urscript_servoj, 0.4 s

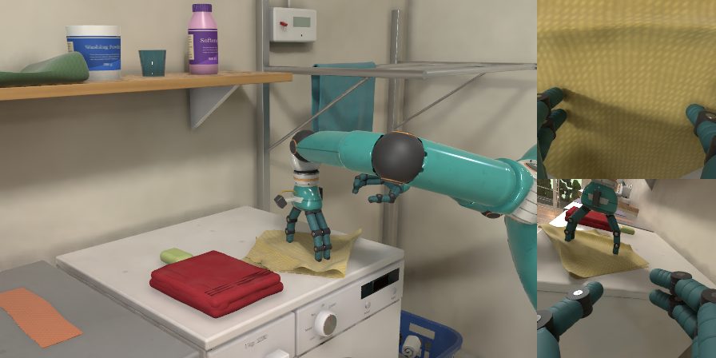R joints 78 30 -38 111 61 -40 69, 497 170 936, 23 96 -17, 93 -16 33, 45, tips 0 -32 145, 12 30 146, -12 30 146. L joints -36 116 65 96 -72 84 6, 466 445 867, 0 0 -100, 97 -26 0, 120, tips 0 69 146, 12 -68 146, -12 -68 146. Torso joints 333. Camera -362 1394 1317, 69 -69 -23, -71 -71 0
servoj([1.3669, 0.5318, -0.6611, 1.9453, 1.0667, -0.7015, 1.2071]) # right
rq_move(164) # right
set_thumb([0.000, -0.032, 0.145]) # right
set_index([0.012, 0.030, 0.146]) # right
set_middle([-0.012, 0.030, 0.146]) # right
servoj([-0.6270, 2.0181, 1.1431, 1.6668, -1.2641, 1.4618, 0.1040]) # left
rq_move(12) # left
set_thumb([0.000, 0.069, 0.146]) # left
set_index([0.012, -0.068, 0.146]) # left
set_middle([-0.012, -0.068, 0.146]) # left
set_torso([0.333])

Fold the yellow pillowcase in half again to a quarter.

servoj([1.3676, 0.5312, -0.6614, 1.9441, 1.0670, -0.7015, 1.2068]) # right
rq_move(163) # right
set_index([0.012, 0.031, 0.146]) # right
set_middle([-0.012, 0.031, 0.146]) # right
servoj([-0.6229, 2.0330, 1.1263, 1.6476, -1.2560, 1.4516, -0.1851]) # left
rq_move(15) # left
set_thumb([0.000, 0.069, 0.145]) # left
set_index([0.012, -0.067, 0.147]) # left
set_middle([-0.012, -0.068, 0.147]) # left
